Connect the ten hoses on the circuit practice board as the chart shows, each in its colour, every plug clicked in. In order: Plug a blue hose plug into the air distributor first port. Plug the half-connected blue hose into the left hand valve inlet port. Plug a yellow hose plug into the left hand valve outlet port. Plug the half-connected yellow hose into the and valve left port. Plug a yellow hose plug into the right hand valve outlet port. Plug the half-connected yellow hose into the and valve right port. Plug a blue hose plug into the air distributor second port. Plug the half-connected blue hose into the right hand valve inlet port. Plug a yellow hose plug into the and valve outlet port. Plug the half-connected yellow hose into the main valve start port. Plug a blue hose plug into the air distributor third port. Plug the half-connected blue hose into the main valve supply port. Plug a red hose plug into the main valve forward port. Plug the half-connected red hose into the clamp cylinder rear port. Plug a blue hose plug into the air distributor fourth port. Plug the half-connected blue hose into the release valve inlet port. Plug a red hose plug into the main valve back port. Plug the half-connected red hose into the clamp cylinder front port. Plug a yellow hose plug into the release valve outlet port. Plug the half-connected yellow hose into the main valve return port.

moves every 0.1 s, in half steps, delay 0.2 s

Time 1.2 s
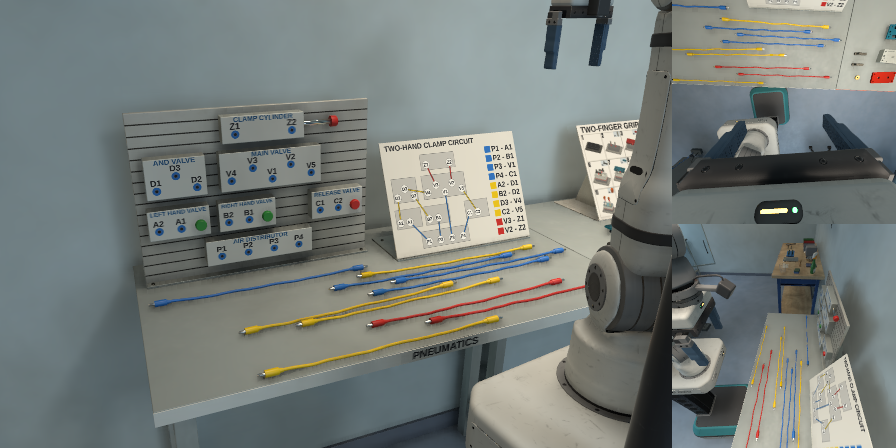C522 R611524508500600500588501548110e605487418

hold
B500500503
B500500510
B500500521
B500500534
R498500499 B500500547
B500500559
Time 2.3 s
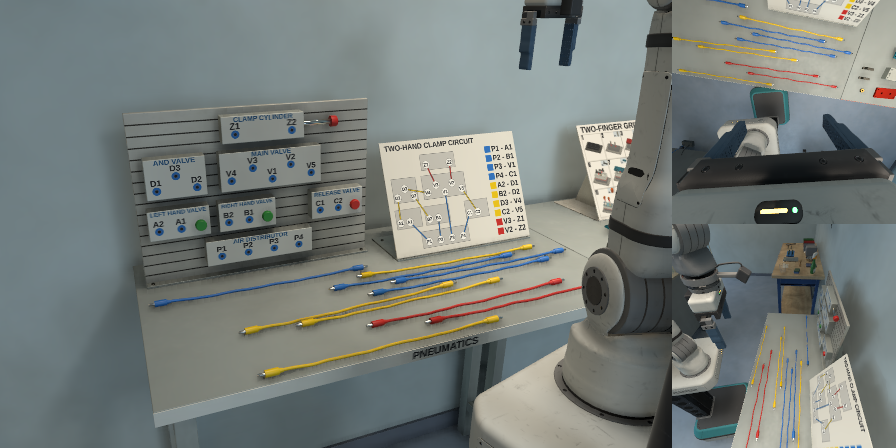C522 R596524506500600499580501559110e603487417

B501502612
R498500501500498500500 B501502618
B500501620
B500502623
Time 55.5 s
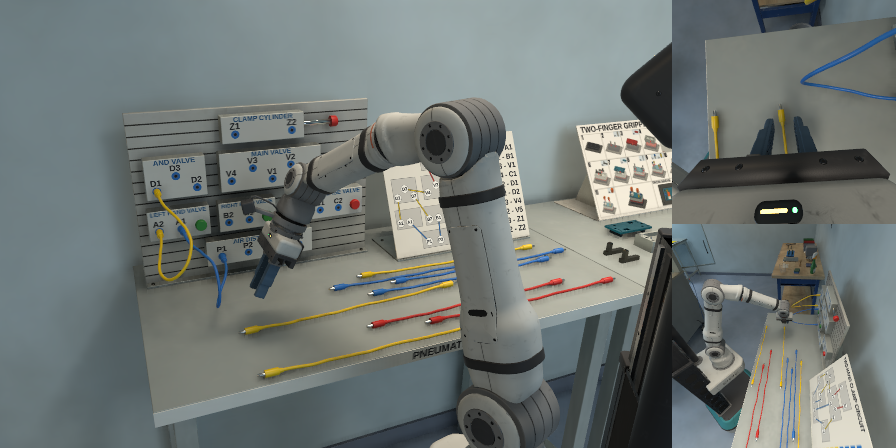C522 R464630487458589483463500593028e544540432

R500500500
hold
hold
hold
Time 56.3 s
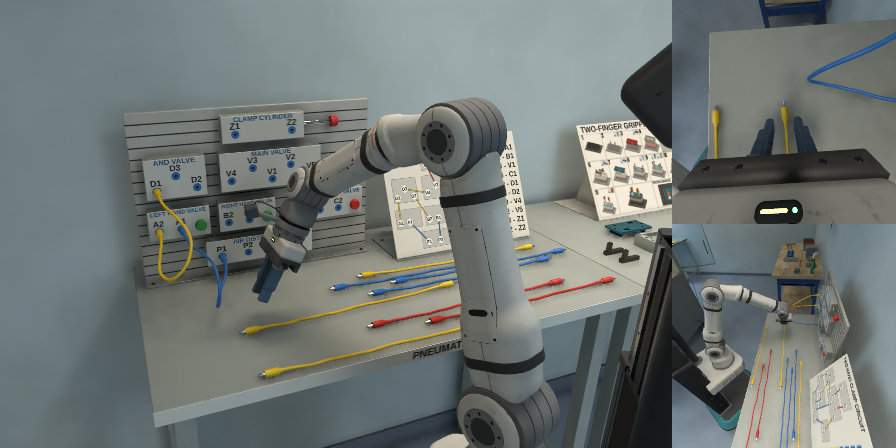C522 R465632486457588481460500592028e544540432

R488540495491500519500
R488542495494500514500
R488538495
R491532496
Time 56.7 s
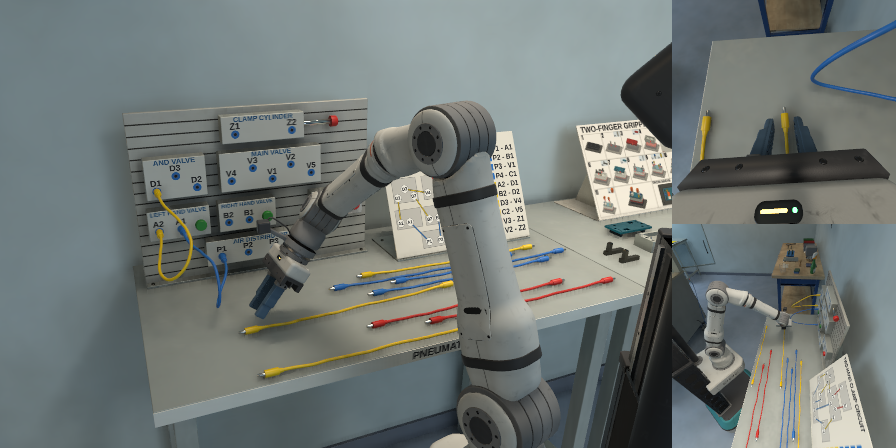C522 R463640485444579475459500591028e541542438

R493524498
R498518499
R499508498
hold
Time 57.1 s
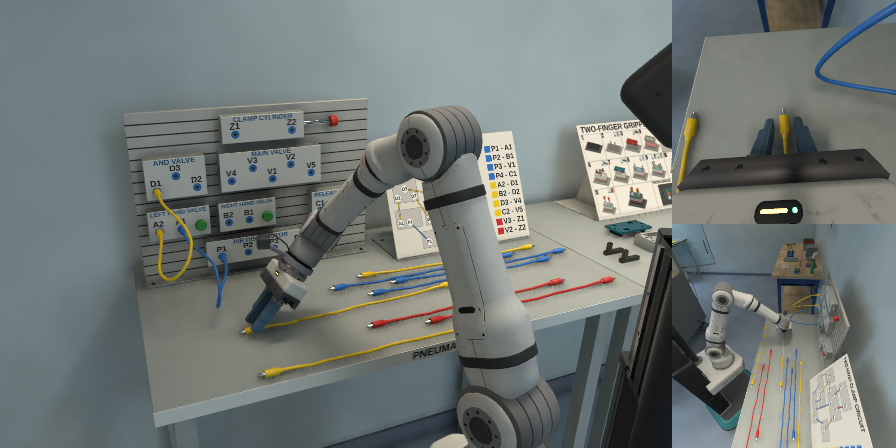C522 R461647485441577474459500591028e538544442

hold
R500500500500500500472
hold
hold
hold
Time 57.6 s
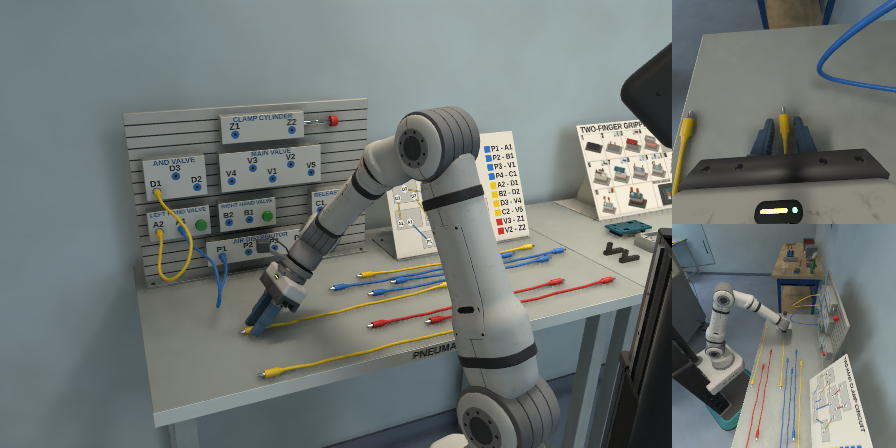C522 R461648484441577474459500591028e538544442

hold
hold
hold
hold
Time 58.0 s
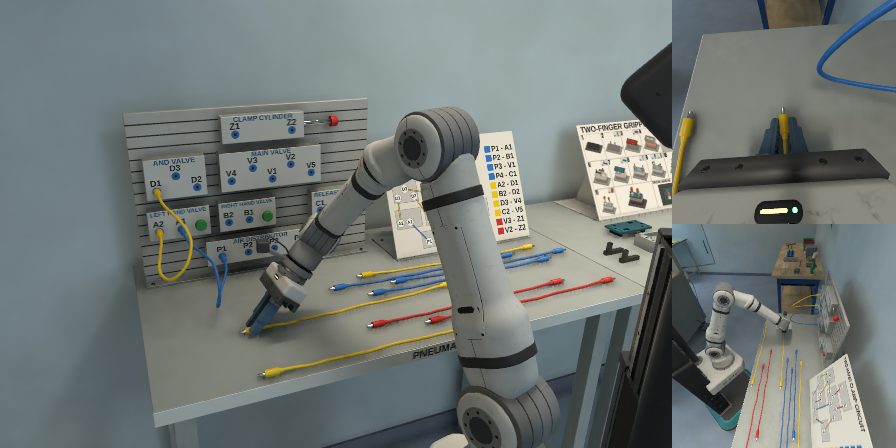C522 R461648484441577474459500591012e538544442

R501480504500504500500
R499462511501510498500
R498452521503522495500
R495454533502536493500
R491456542502546491500
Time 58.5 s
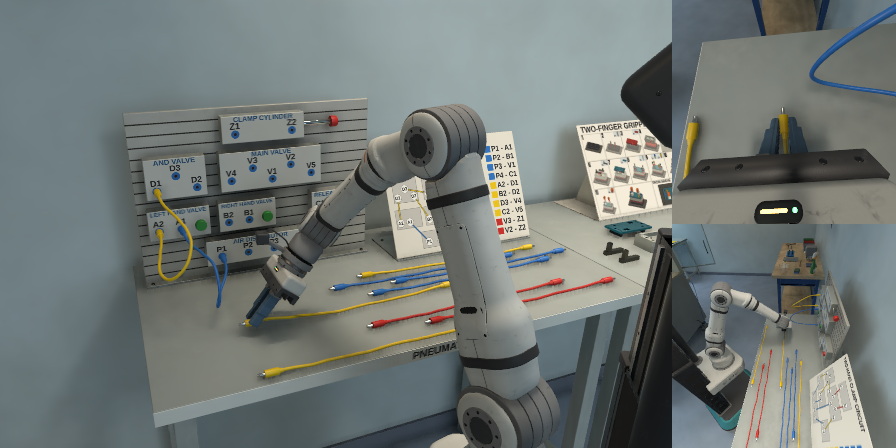C522 R461643486441578477464500593012e540543440

R491458548502552491500
R487462549502556493500
R485462548503556495500
R484464546501556498500
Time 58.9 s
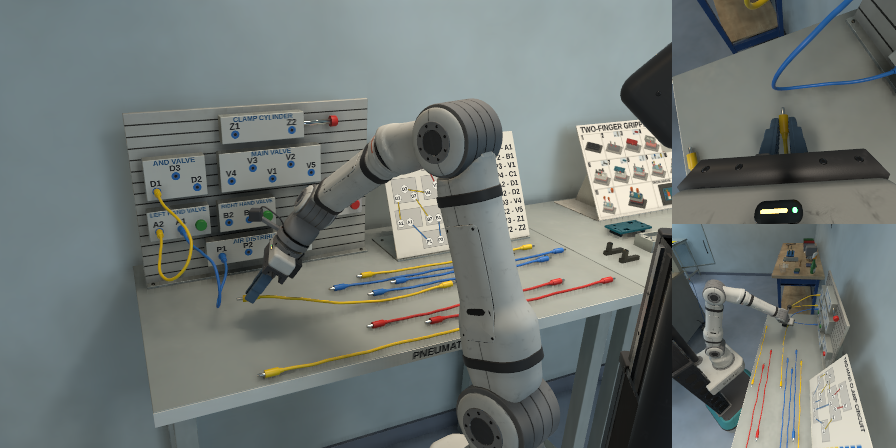C522 R459634495442581498498500600012e543540434

R485466550501558498500
R484466554500558500500
R483466557501558502500
R483466557501558504500
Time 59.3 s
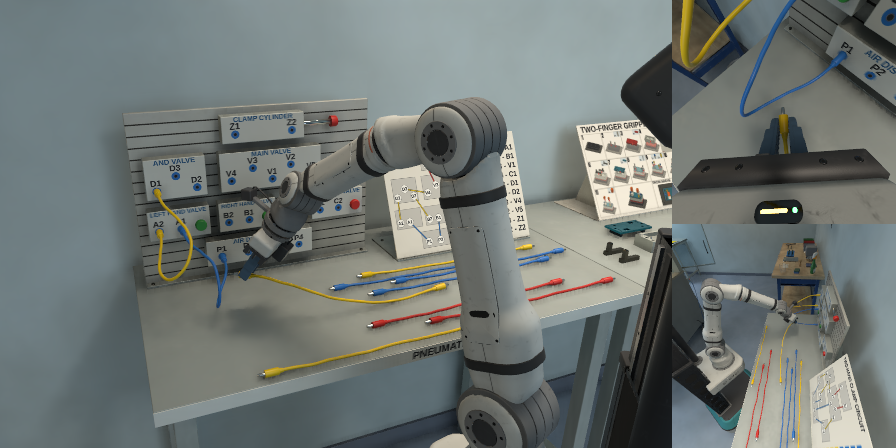C522 R455627506448583523538499592012e543539430

R487466556502556506500
R487470549502554506500
R487474543504550505500
R488478537507542504500
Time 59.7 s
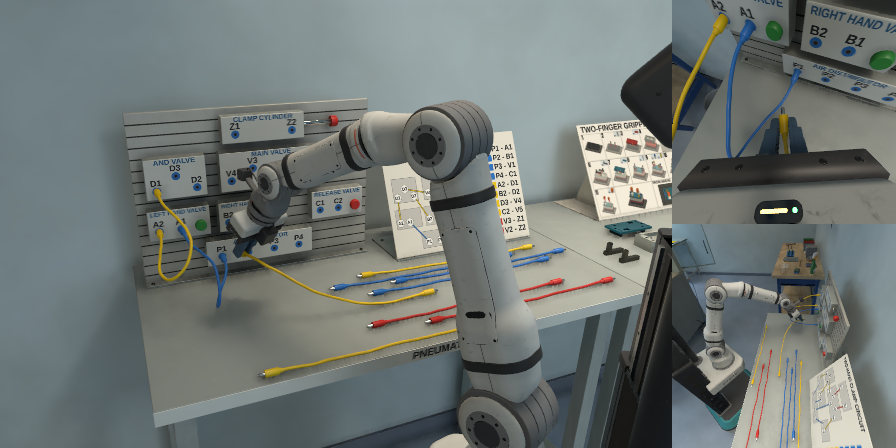C522 R452620518459581542572500569012e539540432

R489482536507536504500
R489486534505530503500
R491492534504524501500
R492496529502514501500
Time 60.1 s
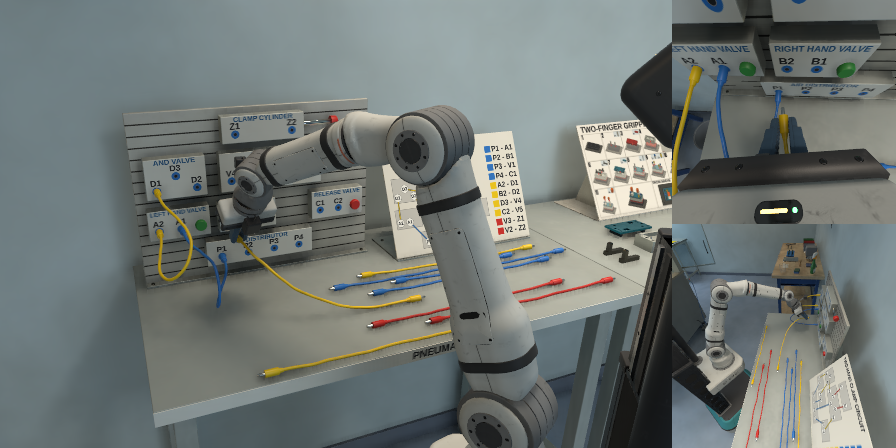C522 R449615526471578556589500546012e534543434

R492500523502508501500
R496500514
R499500504500500500500
hold
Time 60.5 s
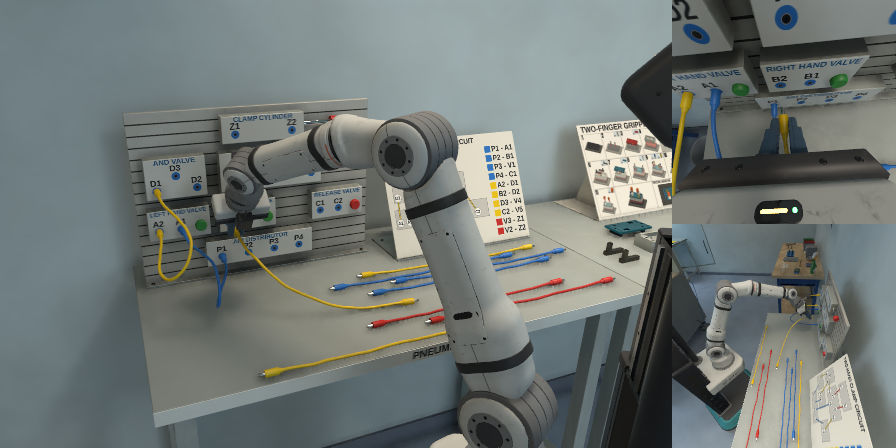C522 R447615531477577560593500537012e529545437

hold
hold
R495500512
R491500521
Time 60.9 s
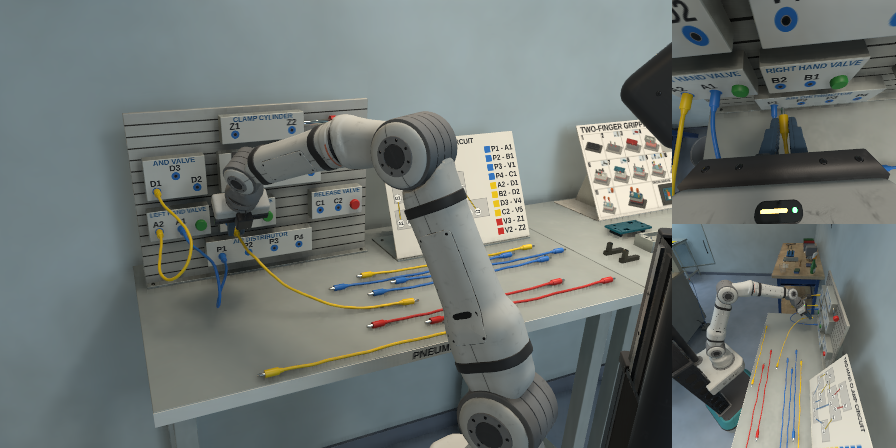C522 R447615532476577560593500537012e529545438

R489500526
R490500524
R491498521
R492500517
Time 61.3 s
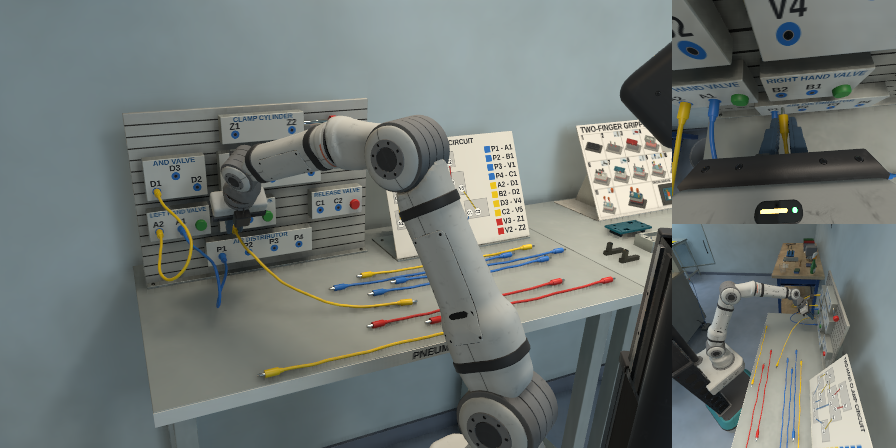C522 R446615536476577560593500537012e527547440

R494500514
R495498512
R497498511
R496498509
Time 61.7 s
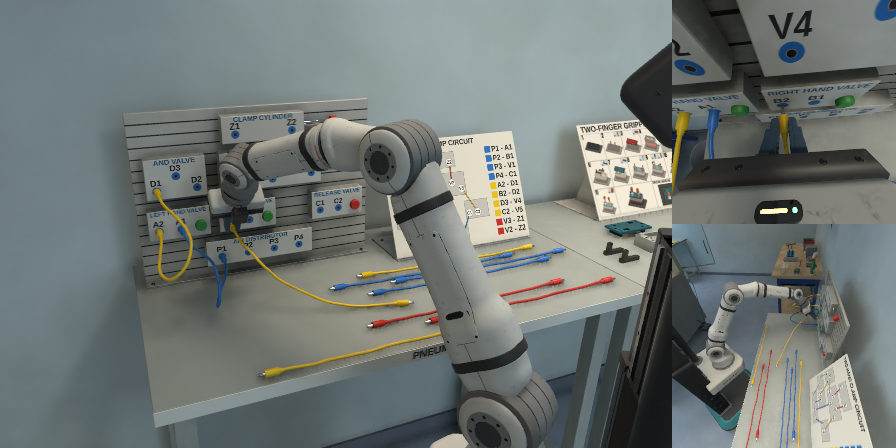C522 R444615539476577560593500537012e525549443

R498500507
hold
hold
R498500507
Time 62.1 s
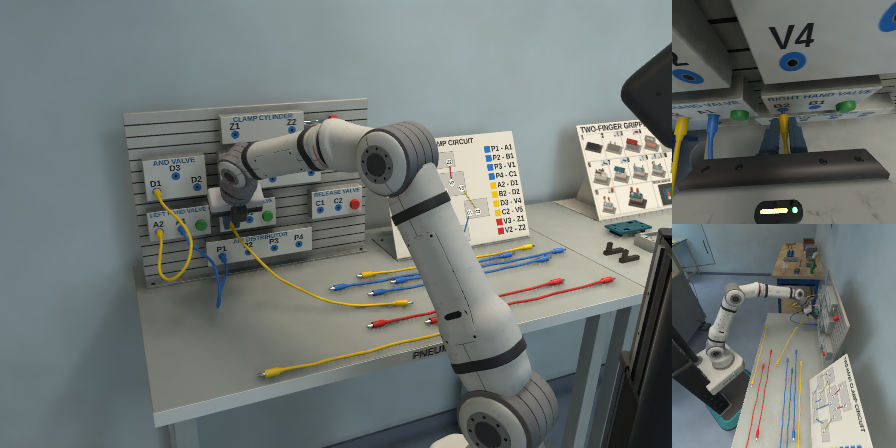C522 R443615541476577559593500537012e524550444

R496500509
R494500514
R494500514
R492500517
R494500516
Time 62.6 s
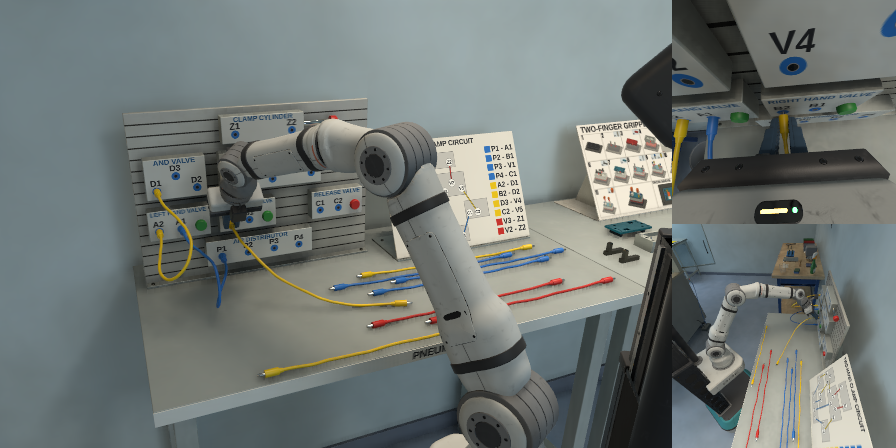C522 R443615542477577559593500537012e523551445

hold
hold
hold
R498500507
R499500502502500501514
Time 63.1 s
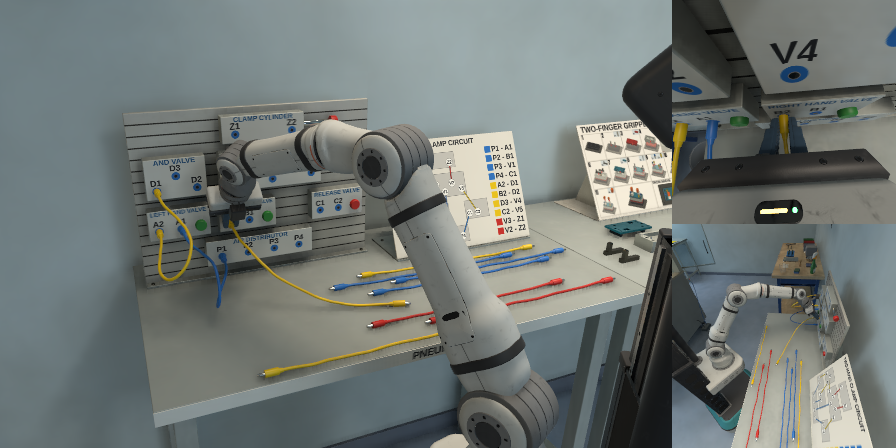C522 R443615543477577559593500537012e523552446

hold
hold
hold
R501498498
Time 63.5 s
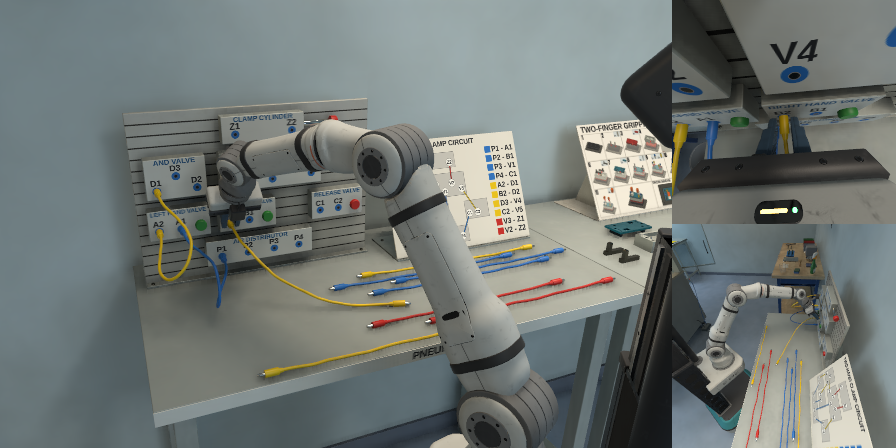C522 R442615543476577559593500537023e523551446

R509486489500504500500
R523472477498510501500
R548470465496522499500
R574478460493538498500
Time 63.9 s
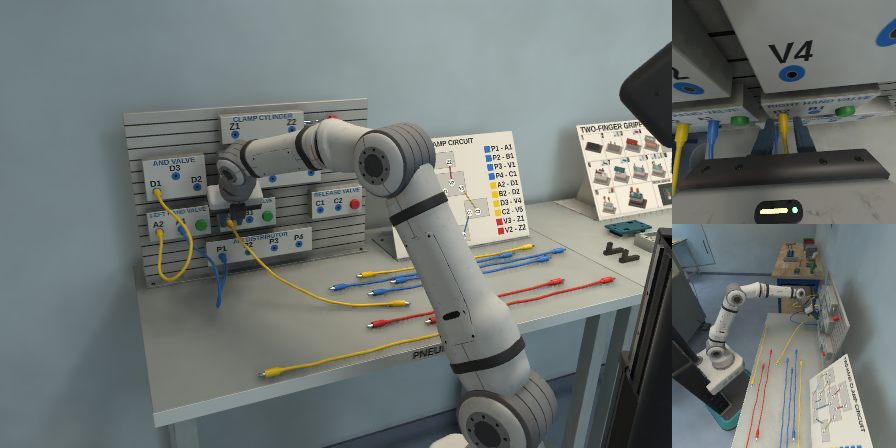C522 R444613542478577560594500535026e523551445

R594492459491554498500
R606502457489564499500
R608504457489570499500
R608502457489570499500
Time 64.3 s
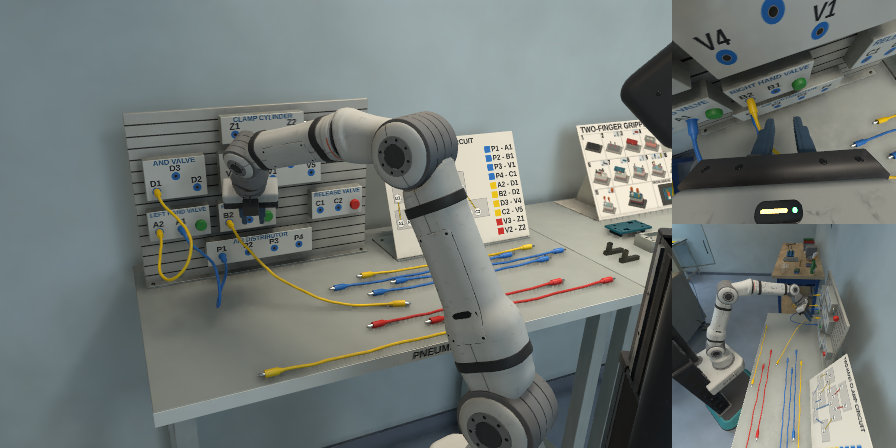C522 R460610534496580560600501505026e530546438

R606500455490570501500
R606500455492572502500
R606498455492572502500
R606500455492570502500
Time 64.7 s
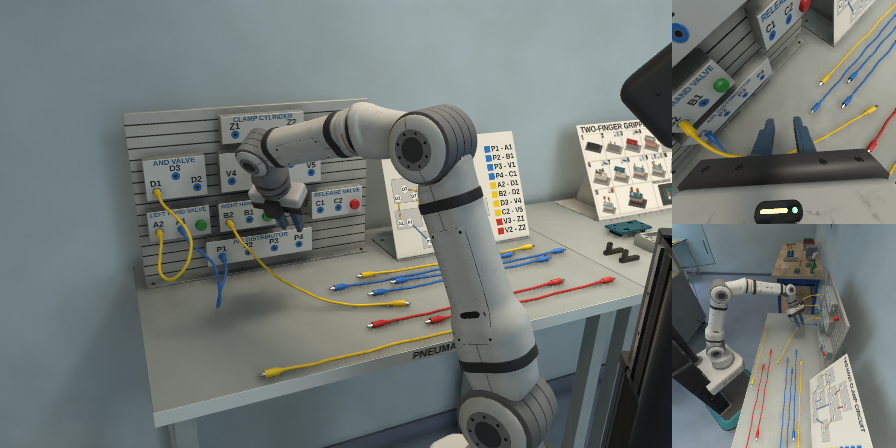C522 R483610525523584549590501456026e535542434

R606500457495570504500
R604504458495570505500
R599504460497568505500
R589502462497562503500
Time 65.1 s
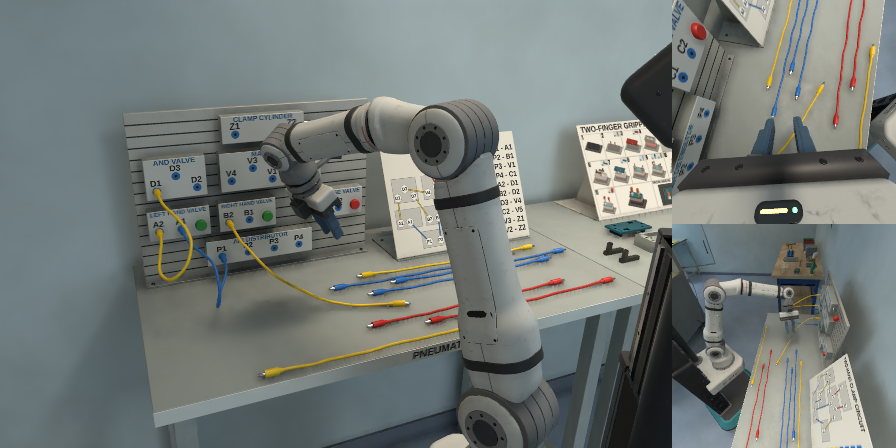C522 R505610516541587529557501418026e541540432

R578502466497554503500
R567502473499546502500
R554500476499538502500
R542500480499530502500
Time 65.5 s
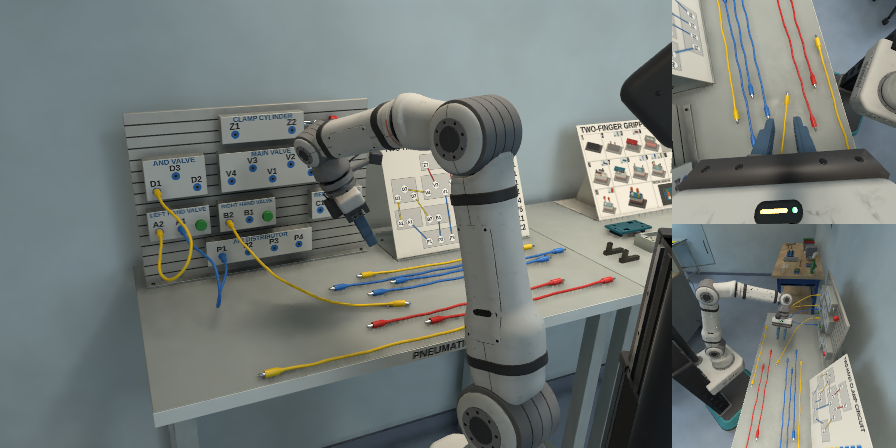C522 R523611508546589509518500402026e548538429

R531500485500522500500
R522500490500514500500
R510500497500508500500
hold
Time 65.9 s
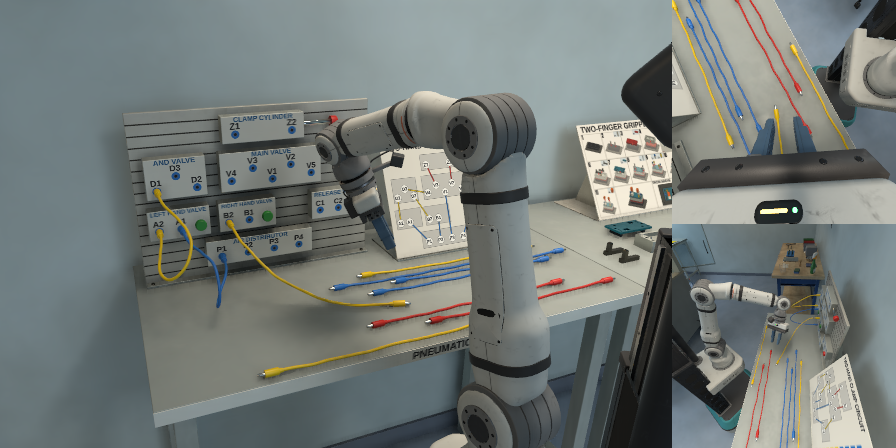C522 R531611504545589499498500400026e551537427

hold
hold
R503522503501496496500
R505548509499494490500
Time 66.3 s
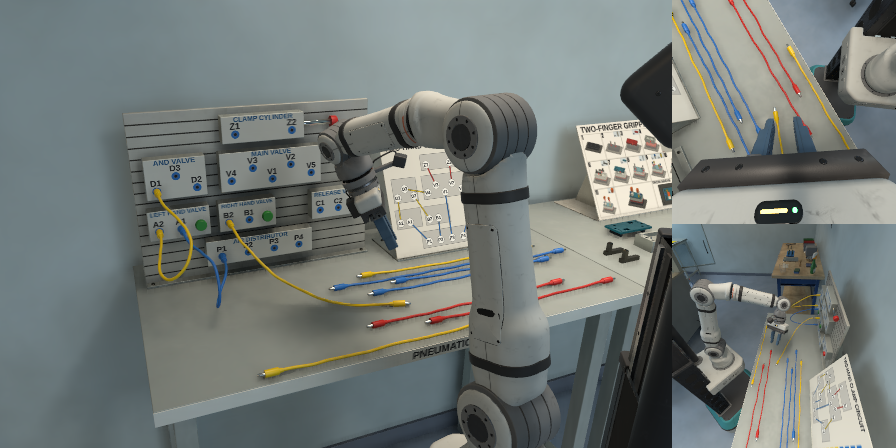C522 R532611504545589498495500400026e552537427

R507574517499492484500
R508588521499492482500
R508590521501490481500
R507584519501490481500
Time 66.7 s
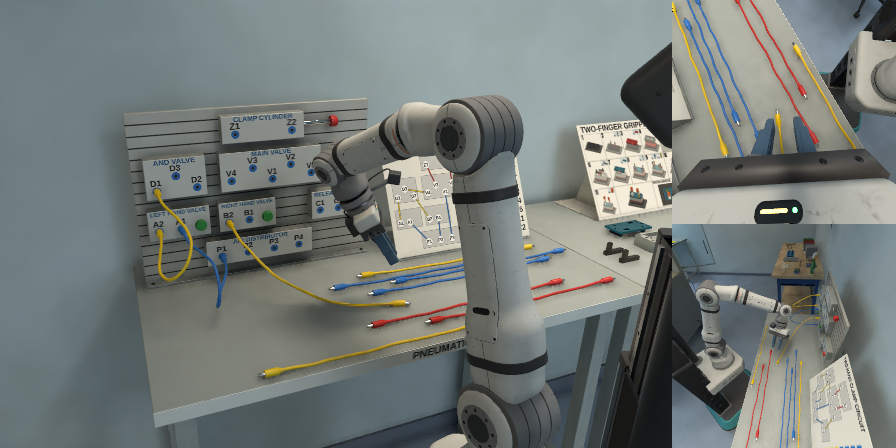C522 R533622506553585500500500400026e549538431

R509574516502492485500
R510564514501494489500
R510552507
R511542503
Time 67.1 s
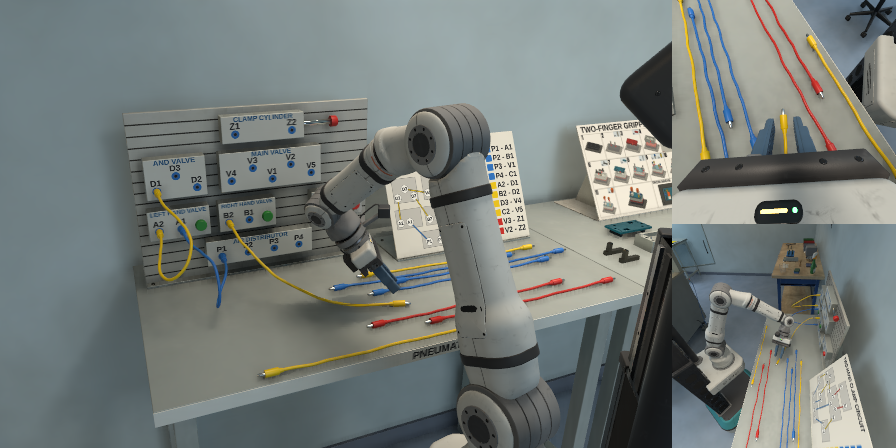C522 R535639510563578504506500400026e541543441

R511530501500500500500
R506520500
R502510499
hold
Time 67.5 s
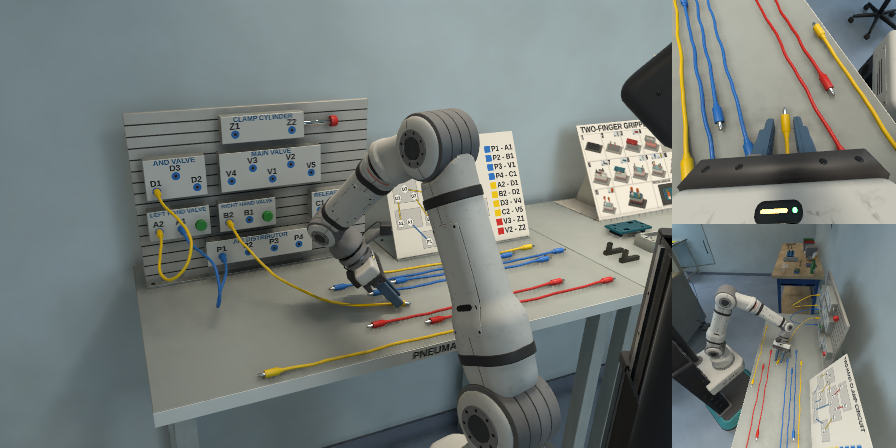C522 R537648511564577504507500400026e539546447

hold
R500500500500500500474
hold
hold
hold
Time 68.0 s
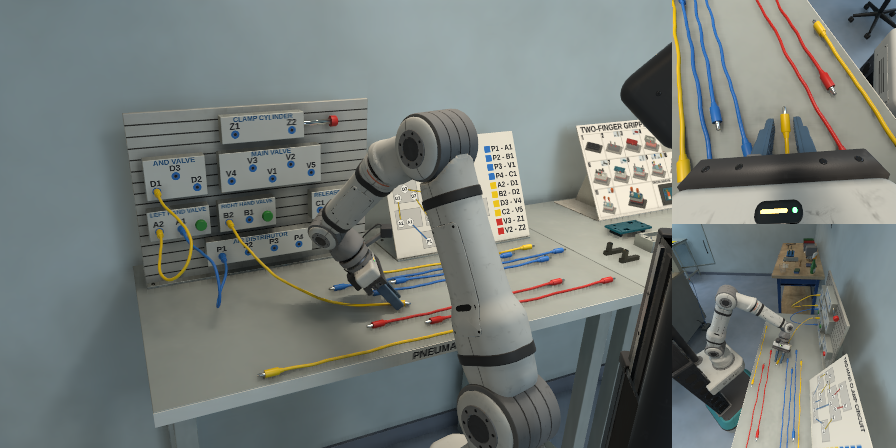C522 R537648511564577504507500400025e539546447

hold
hold
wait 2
R489480499500496500500
R475460501500490500500
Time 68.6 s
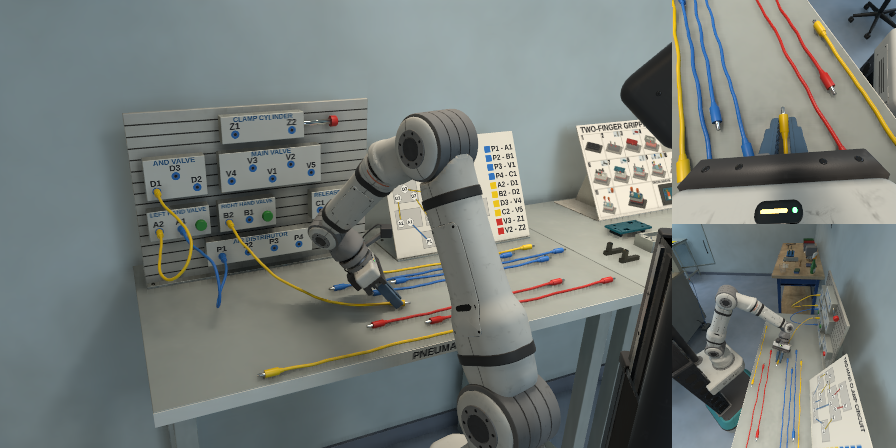C522 R537649511564577504507500400013e539546447

R454448505501478502500
R432444509498466501500
R410440511498454501500
R395440511498446501500
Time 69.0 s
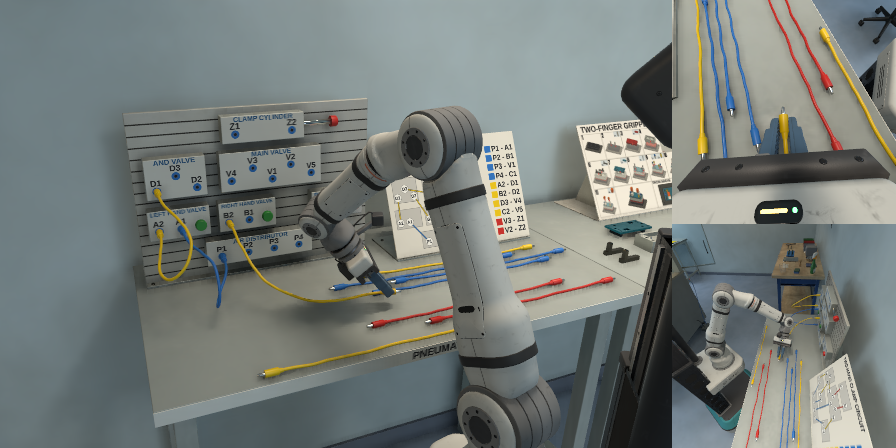C522 R530640512563577512518500402013e539544443

R391440510499444502500
R391440510499442502500
R395440511499442502500
R395442511499442502500
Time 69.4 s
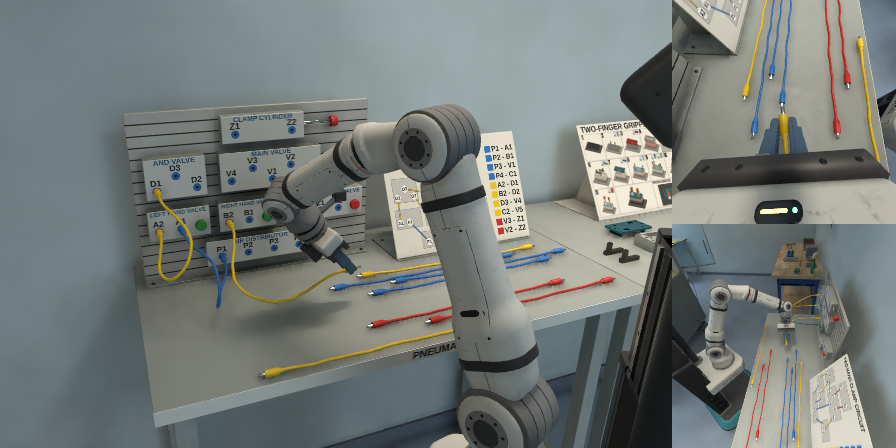C522 R508627514553578533554499416013e537542436

R396444513501440502500
R396446513500440500500
R394448513500442500500
R392450514501442502500
